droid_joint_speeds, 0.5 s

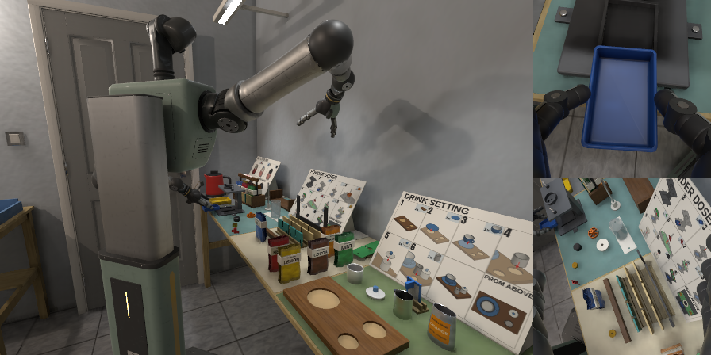R joints 52 123 -41 120 -39 40 -164, 433 -447 1304, 58 45 -68, 41 -88 -23, 126, tips 0 -75 145, 23 74 147, 0 74 147, -23 74 147. L joints 9 38 -23 92 -39 -16 125, 588 190 850, 56 -52 -64, -68 -73 -1, 52, tips 0 36 145, 23 -84 143, 0 -34 146, -23 -77 145. Torso joints 835. Base. Camera -671 -604 1296, 93 32 -19, 33 -95 -1

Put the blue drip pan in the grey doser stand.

[0.00, 0.00, 0.00, 0.00, 0.00, 0.00, 0.00, 0.00, 0.000, 0.000, 0.000, 0.000, 0.000, 0.000, 0.000, 0.000, 0.000, 0.000, 0.000, 0.000, -0.01, -0.05, -0.05, -0.03, 0.12, -0.04, -0.01, 0.70, 0.000, 0.000, 0.000, 0.000, 0.000, 0.000, 0.000, 0.000, 0.000, 0.000, 0.000, 0.000, 0.000, 0.000, 0.000, 0.000]
